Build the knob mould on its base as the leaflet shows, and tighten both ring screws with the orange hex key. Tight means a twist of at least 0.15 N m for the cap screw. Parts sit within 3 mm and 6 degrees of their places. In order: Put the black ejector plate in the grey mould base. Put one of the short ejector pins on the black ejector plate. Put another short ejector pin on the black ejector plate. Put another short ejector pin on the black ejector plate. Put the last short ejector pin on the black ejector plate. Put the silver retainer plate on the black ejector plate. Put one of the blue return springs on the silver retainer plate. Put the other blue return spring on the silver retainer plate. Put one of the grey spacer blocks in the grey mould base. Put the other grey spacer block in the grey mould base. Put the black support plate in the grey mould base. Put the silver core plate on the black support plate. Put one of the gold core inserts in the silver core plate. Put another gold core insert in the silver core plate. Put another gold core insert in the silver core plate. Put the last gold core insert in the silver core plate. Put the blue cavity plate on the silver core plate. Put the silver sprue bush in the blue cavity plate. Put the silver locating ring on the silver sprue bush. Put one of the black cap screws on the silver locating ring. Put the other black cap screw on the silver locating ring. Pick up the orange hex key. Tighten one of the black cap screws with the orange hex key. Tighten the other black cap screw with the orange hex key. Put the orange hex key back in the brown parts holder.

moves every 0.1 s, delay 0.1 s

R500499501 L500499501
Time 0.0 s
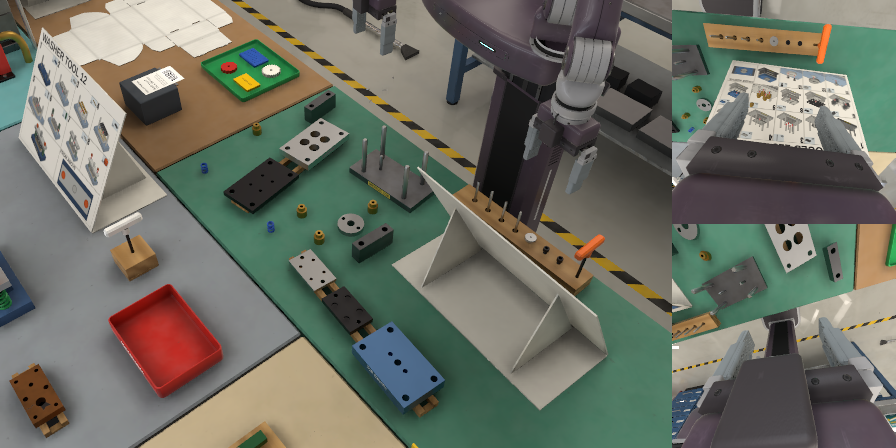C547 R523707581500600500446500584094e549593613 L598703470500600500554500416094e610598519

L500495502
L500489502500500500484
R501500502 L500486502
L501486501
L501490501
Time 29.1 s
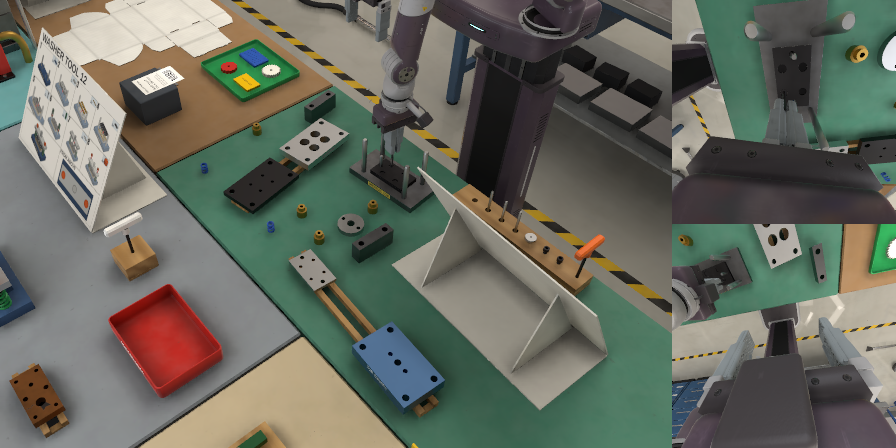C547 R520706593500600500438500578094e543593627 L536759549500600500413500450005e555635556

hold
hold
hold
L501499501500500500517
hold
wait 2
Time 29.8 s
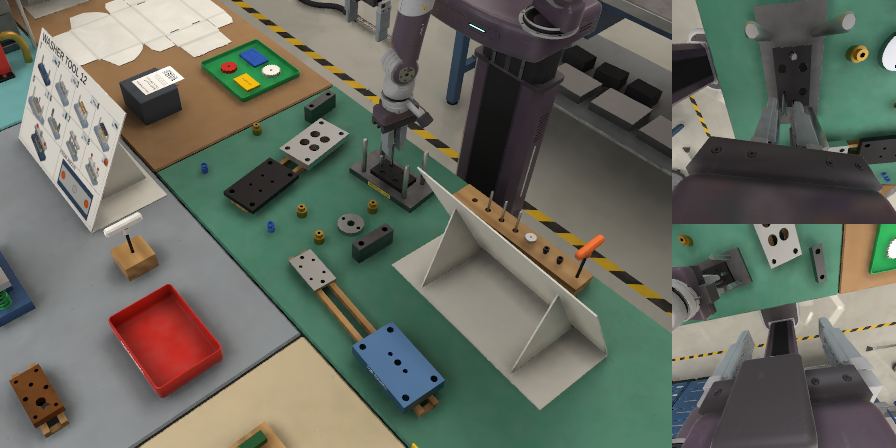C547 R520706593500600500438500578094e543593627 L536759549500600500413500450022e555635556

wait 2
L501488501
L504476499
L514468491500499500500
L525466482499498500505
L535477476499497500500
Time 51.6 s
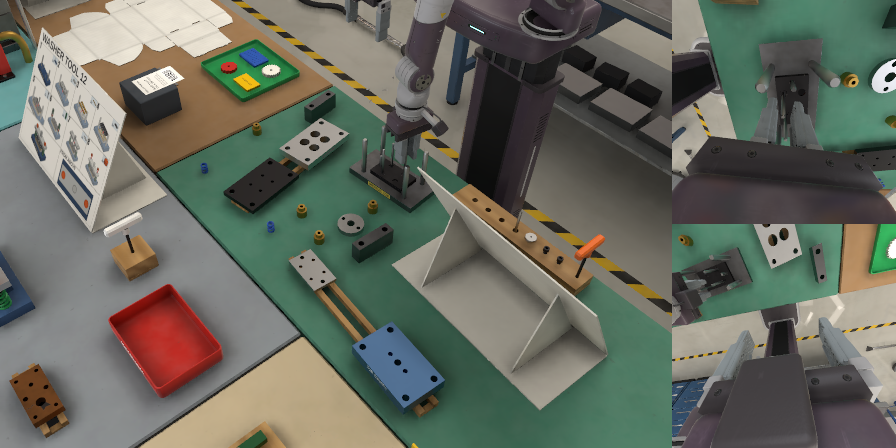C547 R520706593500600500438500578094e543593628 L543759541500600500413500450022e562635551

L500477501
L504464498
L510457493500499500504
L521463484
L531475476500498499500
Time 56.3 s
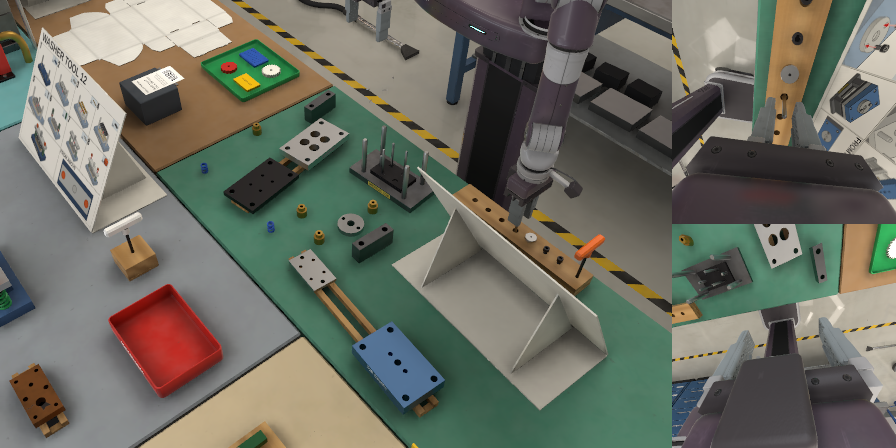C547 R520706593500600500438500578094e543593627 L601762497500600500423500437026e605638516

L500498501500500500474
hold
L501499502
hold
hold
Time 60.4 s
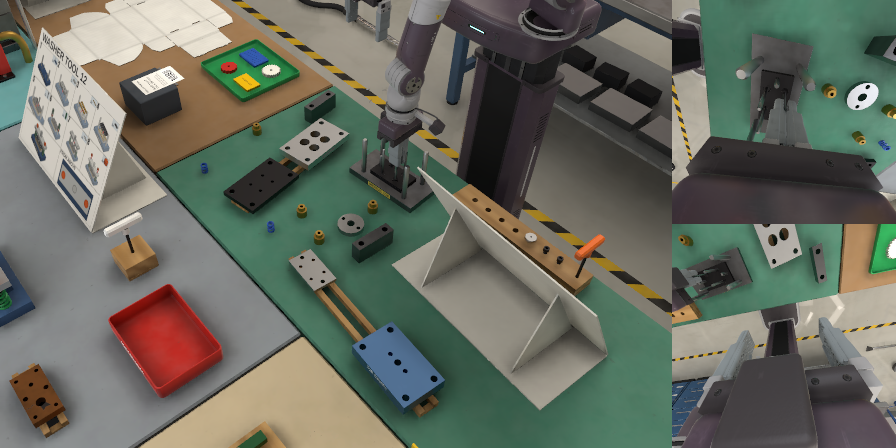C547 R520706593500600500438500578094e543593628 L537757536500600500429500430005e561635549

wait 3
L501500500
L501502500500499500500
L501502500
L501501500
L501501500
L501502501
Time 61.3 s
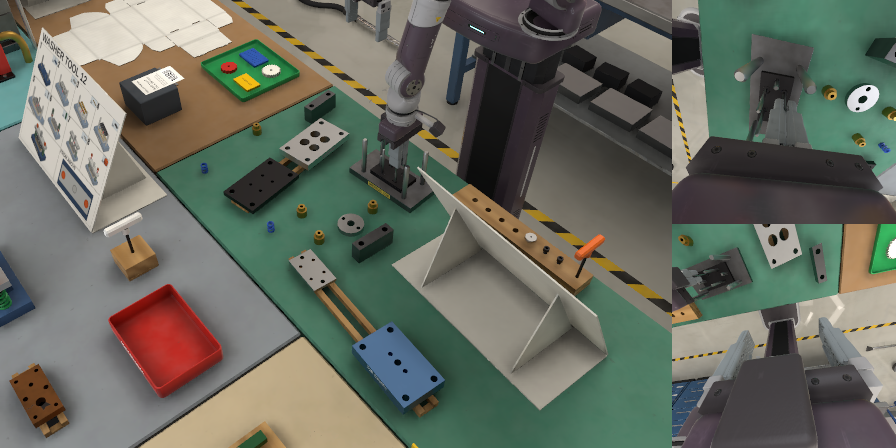C547 R520706593500600500438500578094e543593628 L537758536500600500430500429005e561636548

L501502501
L501502501
hold
L501499501
hold
hold
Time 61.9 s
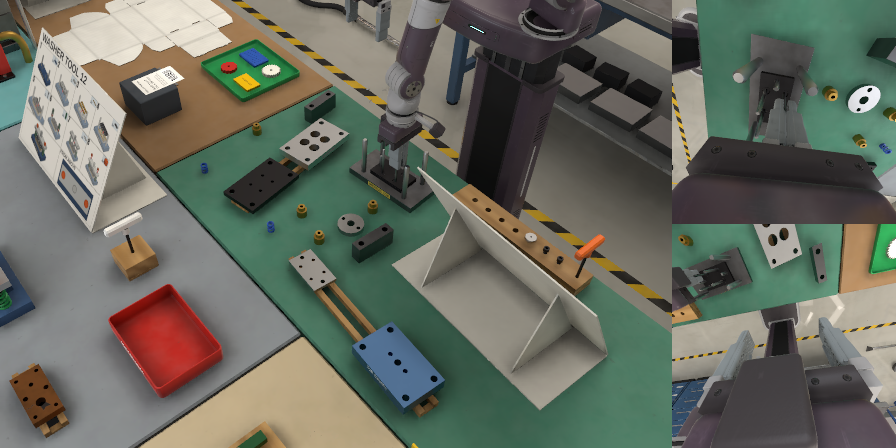C547 R520706593500600500438500578094e543593628 L537759536500600500429500429005e561637548

hold
hold
hold
L501499500500500500517
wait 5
R497499508 L501490500
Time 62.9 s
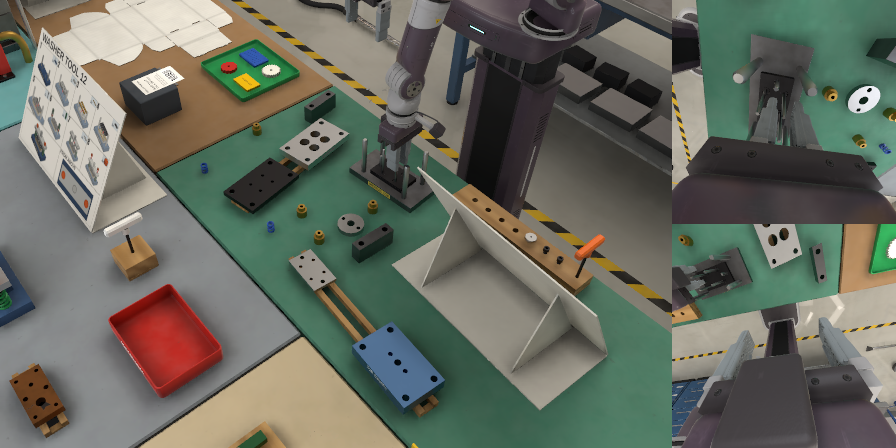C547 R520706593500600500438500578094e543593628 L537759536500600500430500429022e561637548

R493498517 L499479497500501500510
R487498528 L491472490500502500500
R483499535 L484474482500503499514
R480500536 L476489474500505500500
R481501533 L472507470500506500515
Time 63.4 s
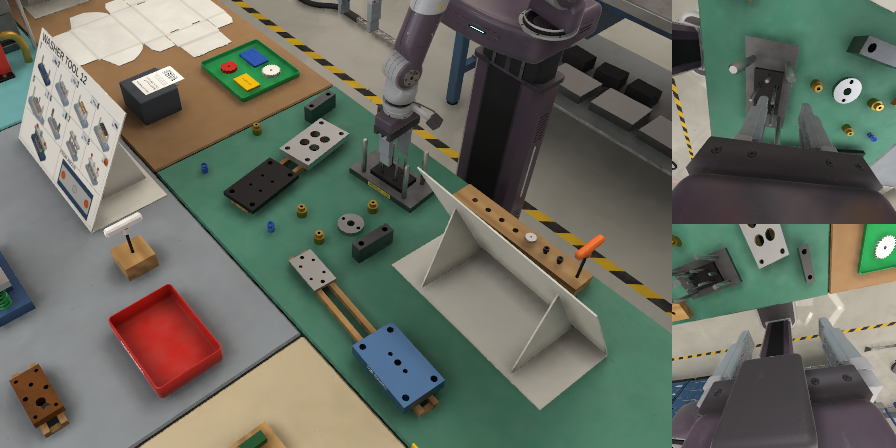C547 R514706603500600499438501578094e542592633 L534749531500600500428500431046e563630548

R486500525 L471518468500506500500
R492500517 L473521468499506500512
R497500509 L474520470499506501500
L477518473499506501505
L483515479499504501500
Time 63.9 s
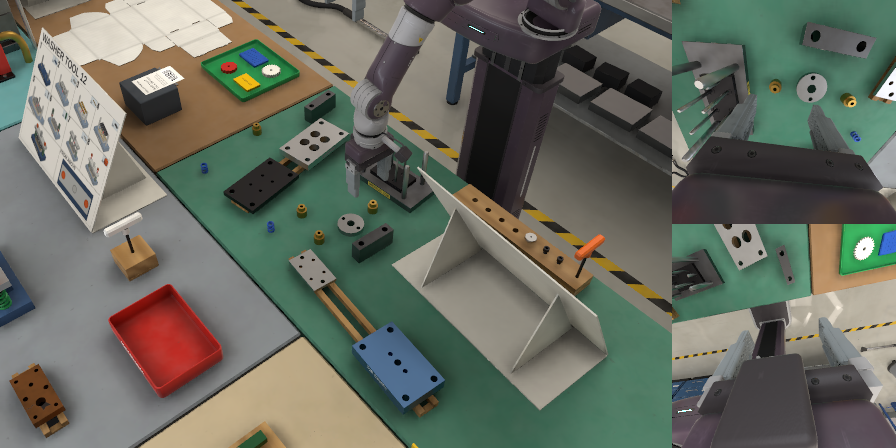C547 R507707615501600500438501578094e539592638 L519757514501600501420501440073e557647539

R501499501 L488510486499503501500
L494505493
hold
hold
hold
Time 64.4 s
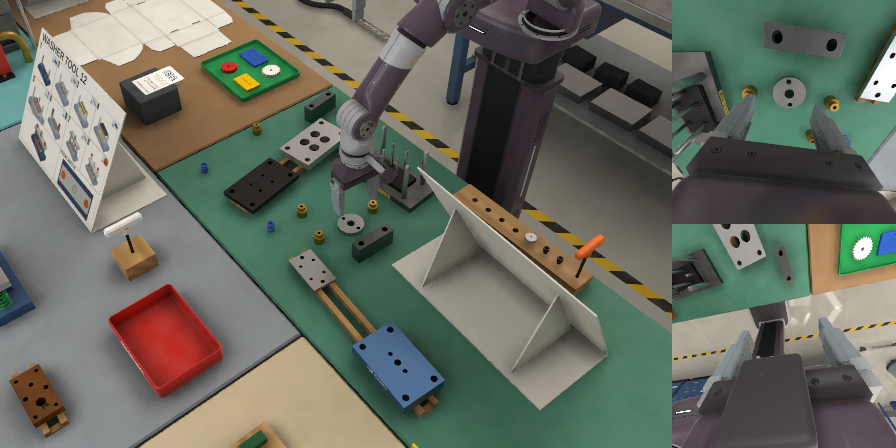C547 R507706615500600500438500578094e539591638 L513762507501600500417500444078e555657536

B501500500
B507503500
B519508501
B532513501
B543517501
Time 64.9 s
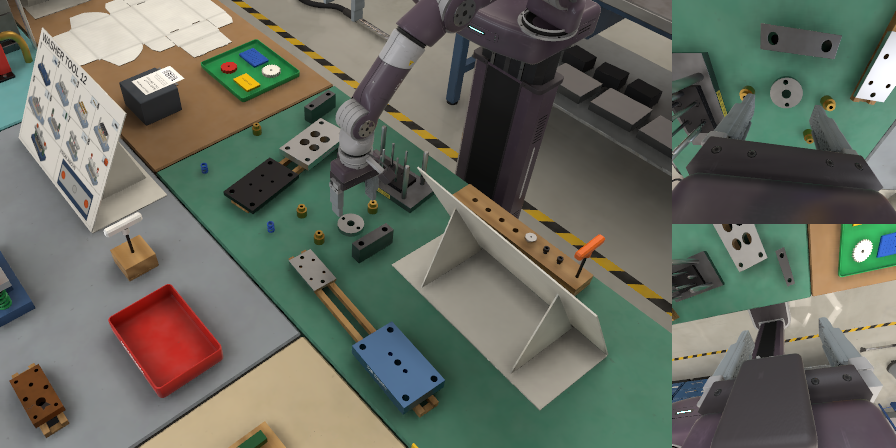C547 R506706613500600499438500578094e537592634 L512761505500600499417500444078e553657532

B550520502
B552521502
B551520502
B546518502
B537515501
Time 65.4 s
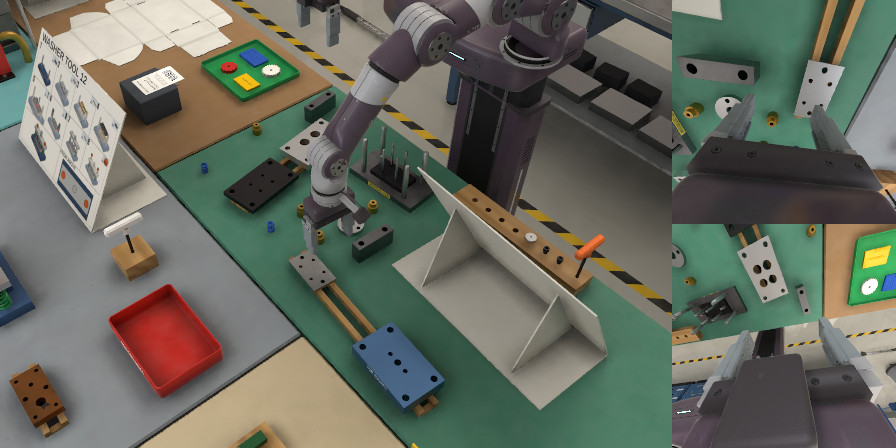C547 R491707586500600500437500578094e523592610 L498762478501600500418500443078e540657508

B525510500
B513505500
hold
hold
hold
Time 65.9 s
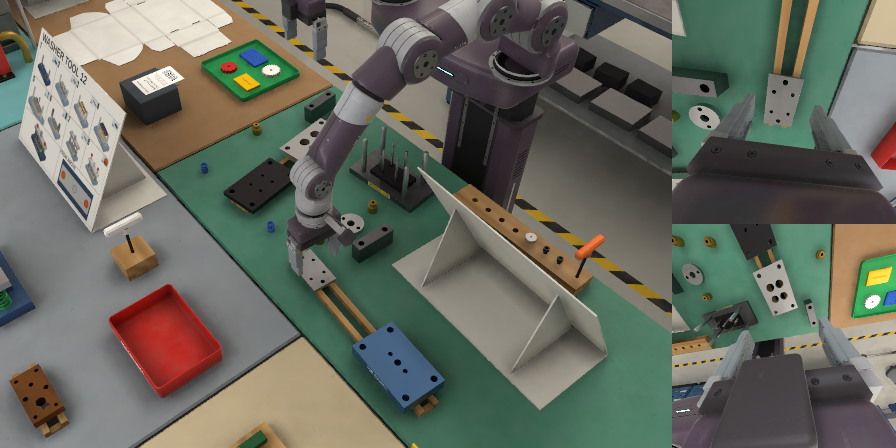C547 R485706575500600500437500578094e518591599 L492762467500600500418500443078e534656497

hold
hold
hold
hold
hold
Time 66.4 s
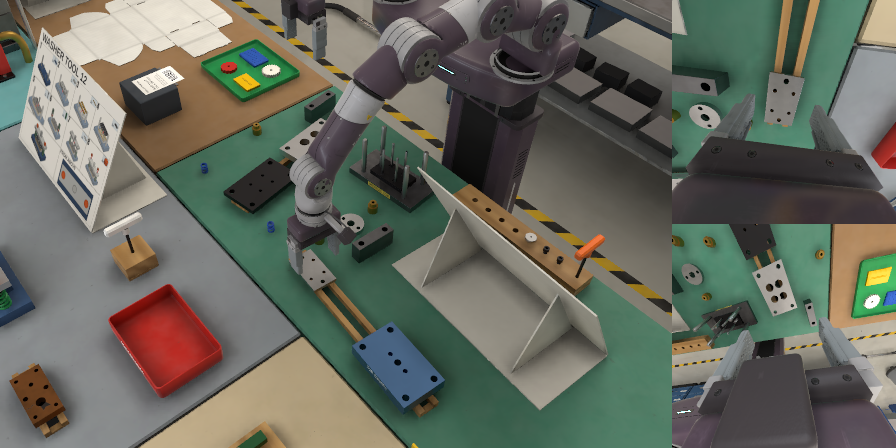C547 R485707575500600500437500578094e517592599 L492762468500600500418500443078e534657497

hold
hold
hold
hold
hold
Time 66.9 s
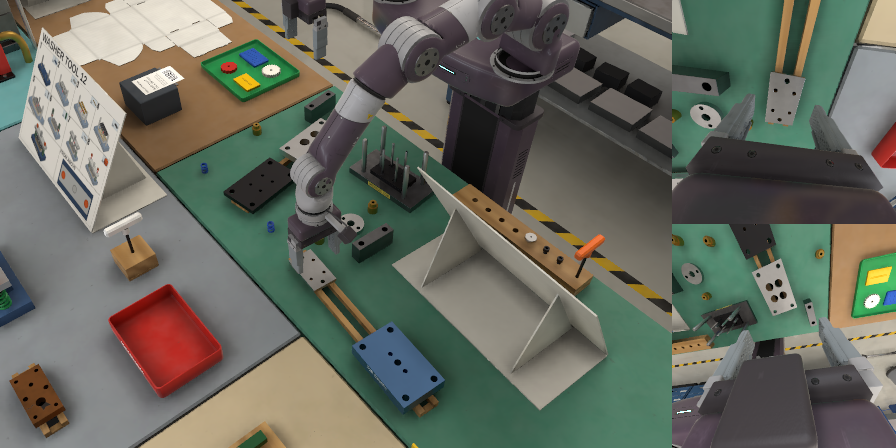C547 R485706576500600500437500578094e517592599 L492762468500600500418500443078e534657497

hold
L502506501
L503513501
L502513500
L501509499
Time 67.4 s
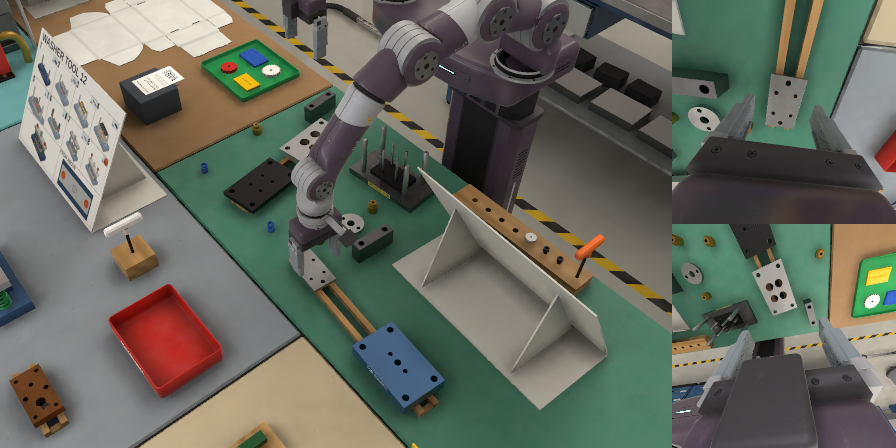C547 R485706576500600500437500578094e517592599 L493765468500600500418500443078e534659497

L501505500
L502503501
hold
hold
hold
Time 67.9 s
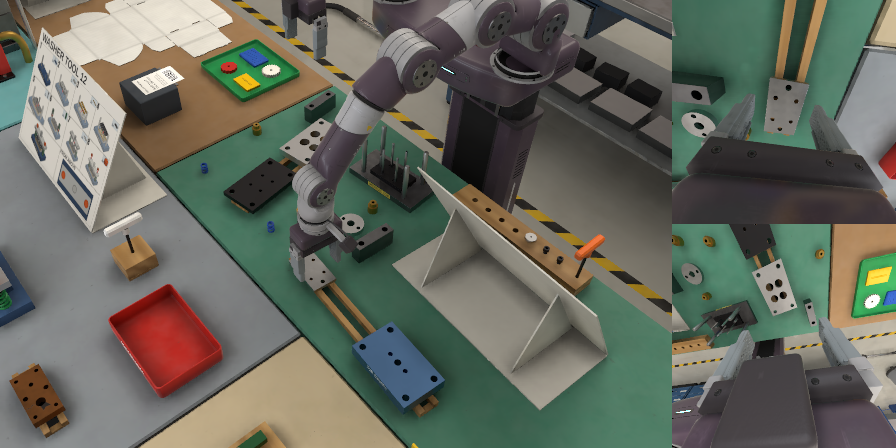C547 R485706576500600500437500578094e517591599 L493768468500600500418500443078e534662496

L501506499
L501513498
L501513499
L500509501500499501500
L501506501
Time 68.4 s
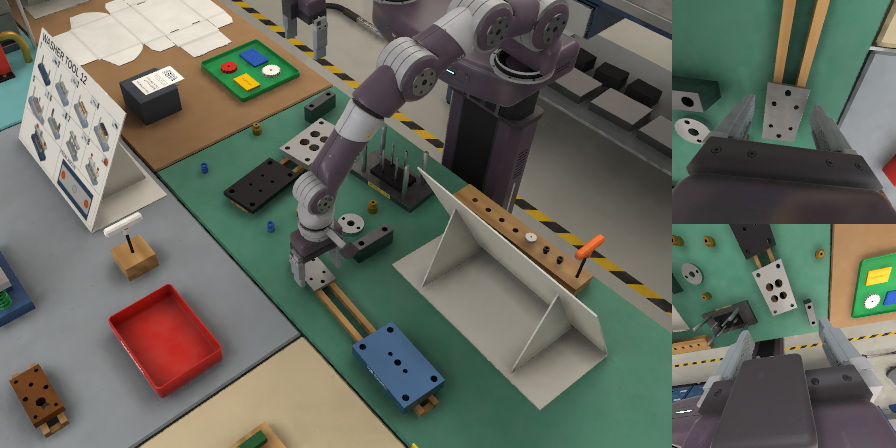C547 R485706575500600500437500578094e517592599 L493772467501600500418500443078e534666496

L501504501
hold
hold
L501499500500500500460
L501499500500500500460
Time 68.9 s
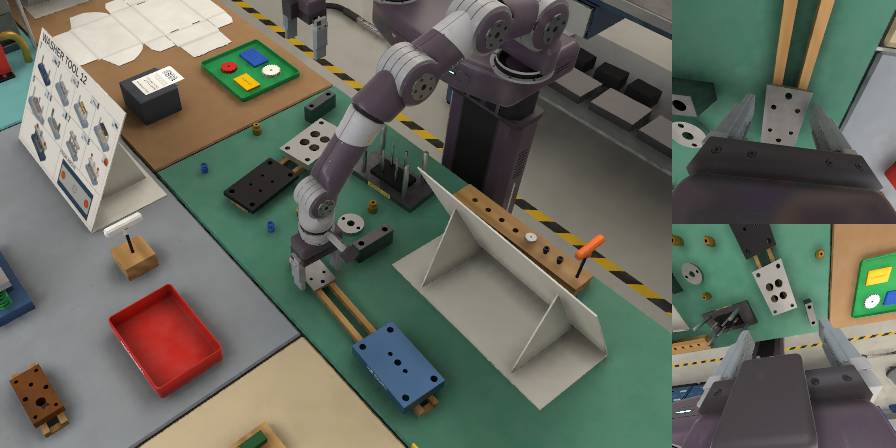C547 R485706576500600500437500578094e517592599 L493775467500600500418500442078e534668496

L501499500500500500460
L501499500500500500490
L501499501500500500490
L501499501500500500490
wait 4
L501487501
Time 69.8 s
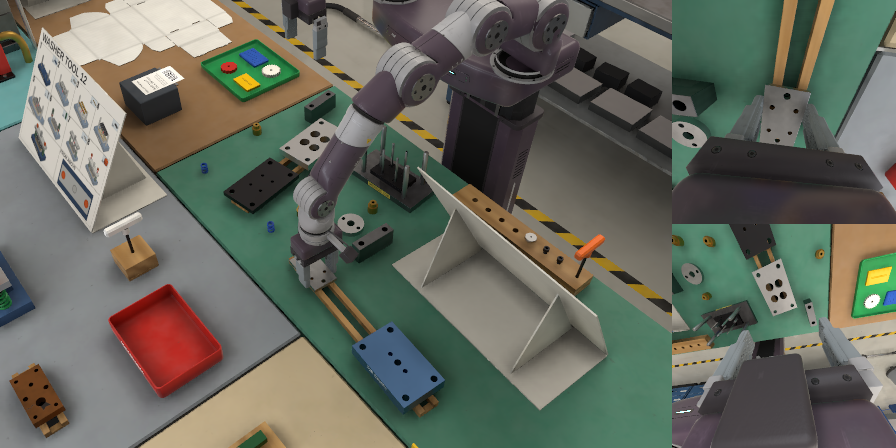C547 R485706575500600500437500578094e517592599 L493775467500600500418500442056e534669496

L502474501
L501459500
L502449501500500500500
L504444504
L508447510500499500500
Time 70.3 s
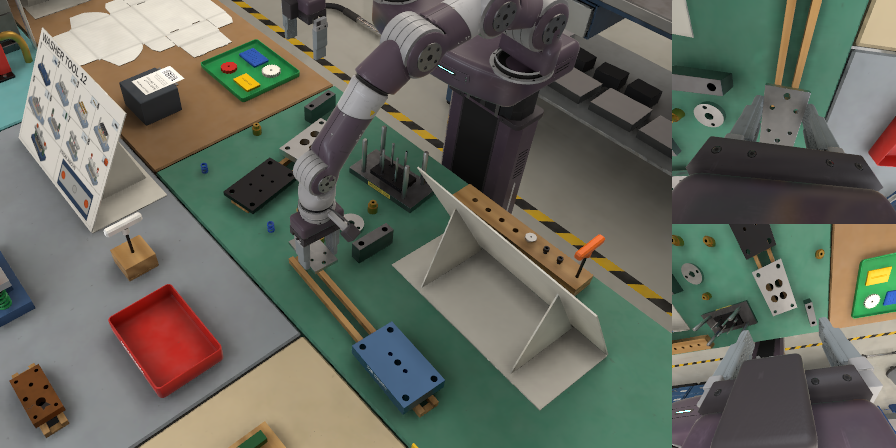C547 R485706575500600500437500578094e517591599 L493757468500600500418500442056e535654497

L516456522
L524465535500498499500
L530478542501497499500
L532488545501497499500
L532495547501497499500
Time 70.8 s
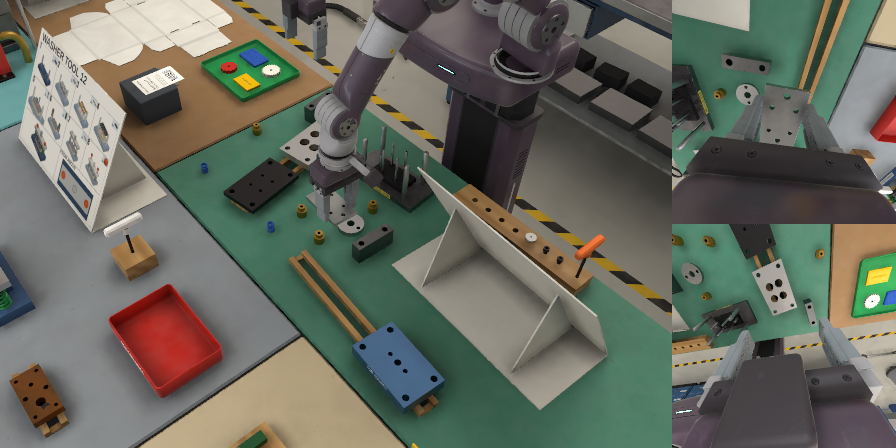C547 R485706576500600500437500578094e517592599 L504739484500600499421499439056e542629506

L531497547501497500500
L530497546501497500500
L529497545501497499500
L529498544501497499500
L530500544501497500500
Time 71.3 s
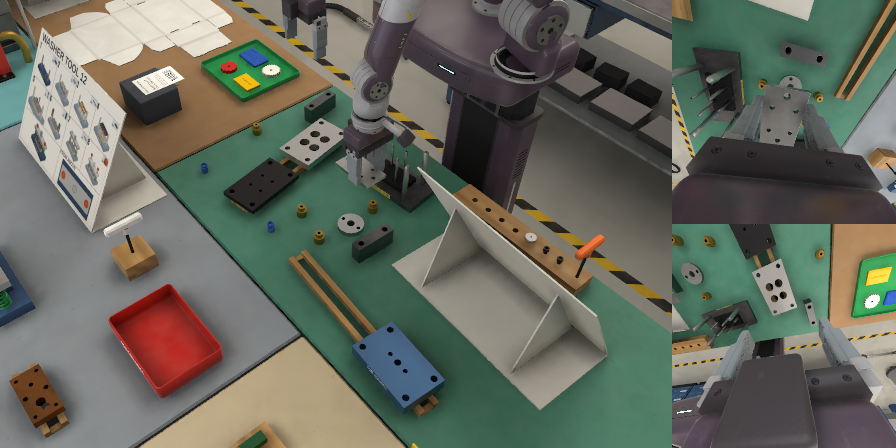C547 R485706576500600500437500578094e517592599 L520738508500600499424499435056e548619519

L532500545501497500500
L533500545501497500500
L533504544501497499500
L529510540501497499500
Re500499500 L521518529e497515519
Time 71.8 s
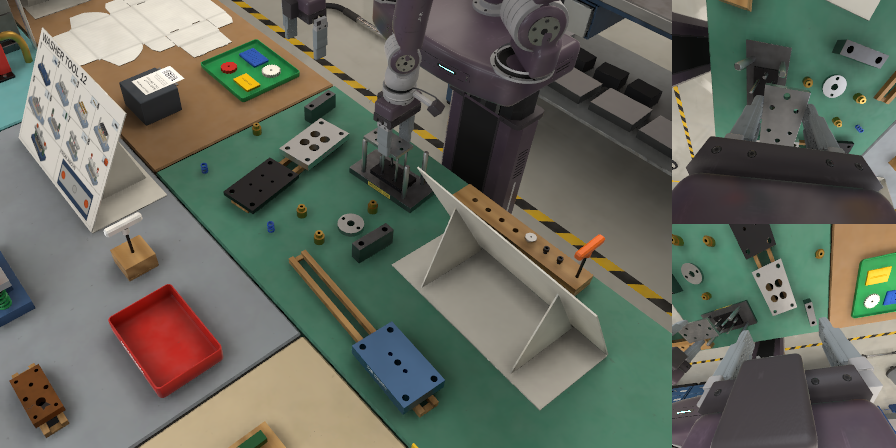C547 R485706576500600500437500578094e517592599 L536740532500600499428500430056e551615533

Re500499500 L514525518501499500500e496523513
Re500499500 L507521509e497521507
L502513503e498514503
Re501500501 L500507501e501508502
L501503502e501505501
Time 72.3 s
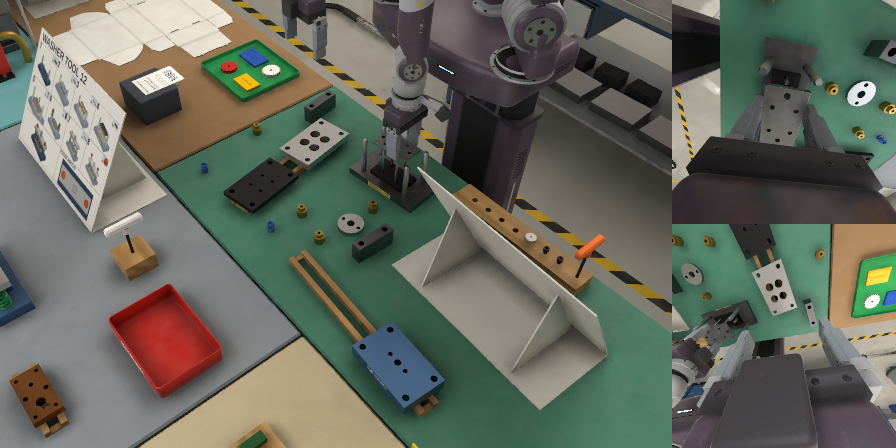C547 R485707576500600500437500578094e517592599 L540751539501600500429500429056e549624539

L500500502e500502501
Le501500500
hold
hold
hold
Re500500501 L501499499e493500500
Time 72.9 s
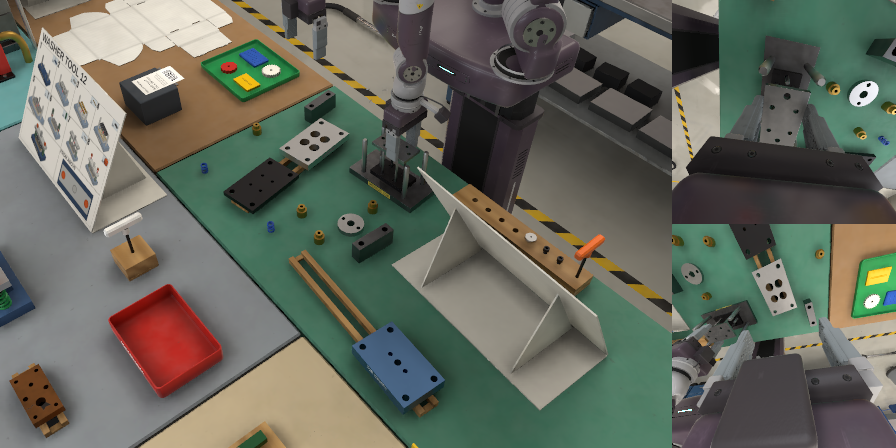C547 R485706576500600500437500578094e517592599 L540751539500600500429500429056e549625539

L500501499
L500503500
L501502500e496503500
Re498499498 L501501500500500501500e493502499
L501501500e494502500
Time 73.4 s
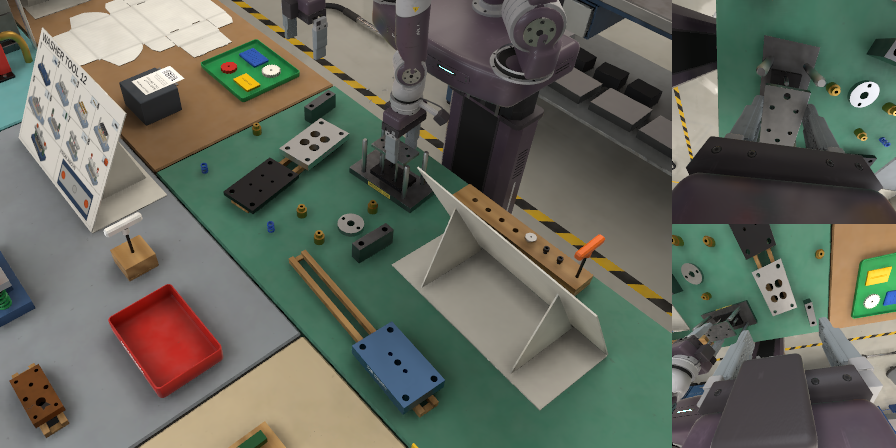C547 R485706576500600500437500578094e517592599 L540753539500600500429500429056e546626539

Re500501500 L501502500e494503500
L501503501e494504500
Re500501500 Le495503500
L501500500
hold
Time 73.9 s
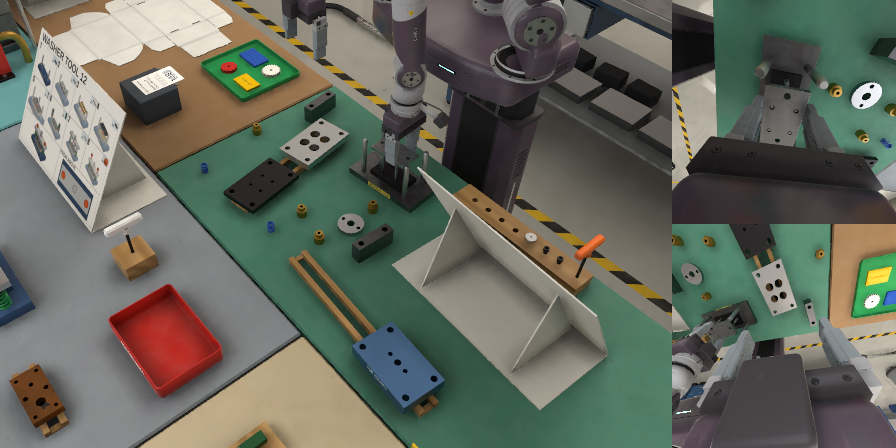C547 R485707576500600500437500578094e517591598 L539755539500600500429500429056e542628539

hold
hold
L501503500
L501508500
L501511500
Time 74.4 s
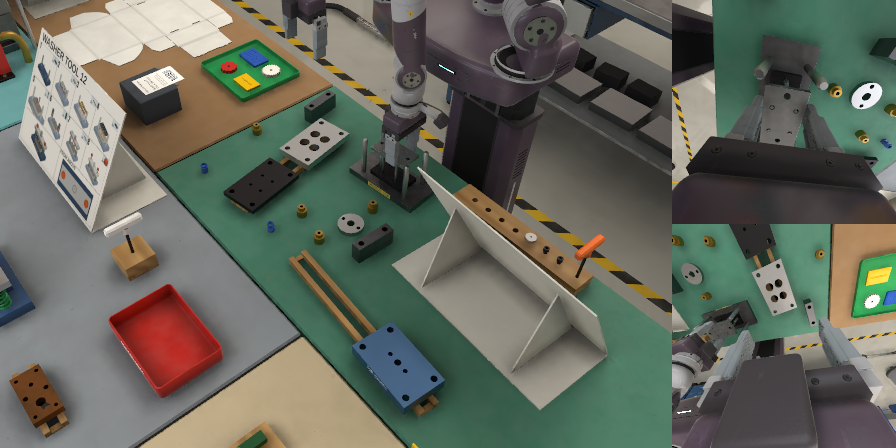C547 R485706576500600500437500578094e517591598 L540756539500600500429500429056e542629539

L501511500
L501509500
L502506501
L501503501
hold
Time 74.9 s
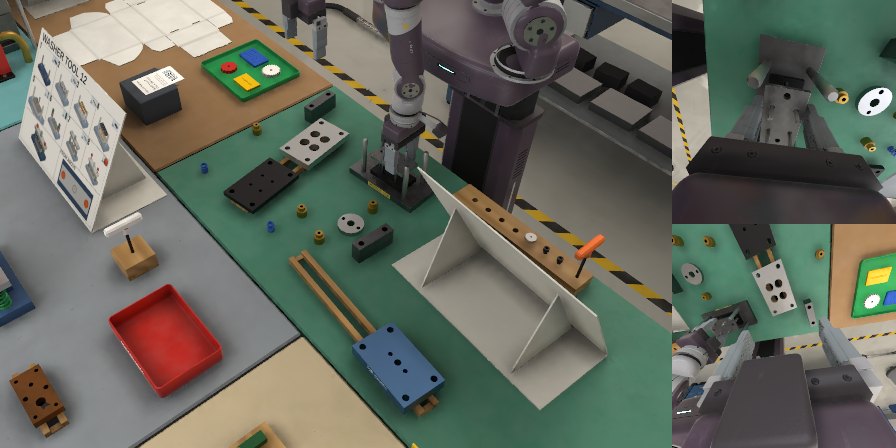C547 R485706576500600500437500578094e517591598 L540762539500600500429500429056e539635539

L501499500
L501499500
hold
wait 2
L501500500
L501501500
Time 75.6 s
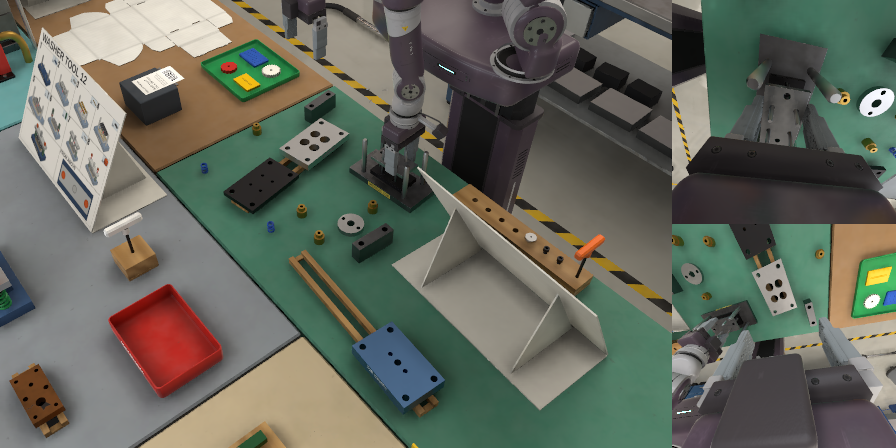C547 R485706576500600500437500578094e517591598 L540763539500600500429500429056e539636539

L501501500
L500500500
L500500500
L500501500
L501502500
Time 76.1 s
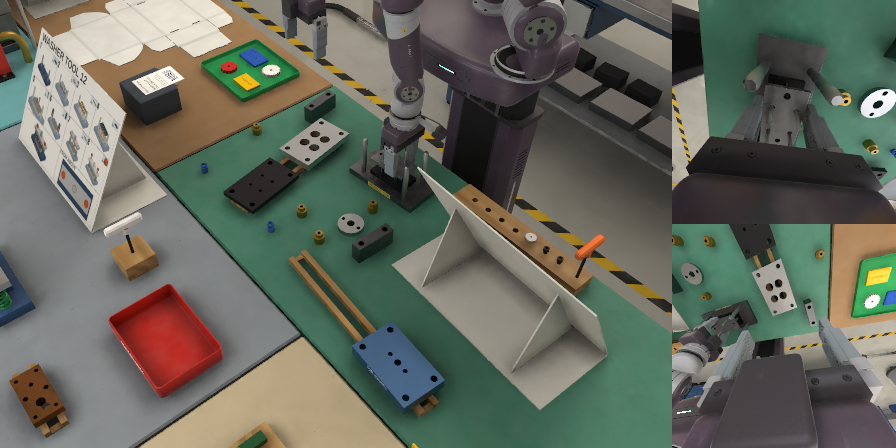C547 R485706576500600500437500578094e517591598 L539764539500600500429500429056e538636539

L501502501
L501501501
hold
hold
hold
L501503500
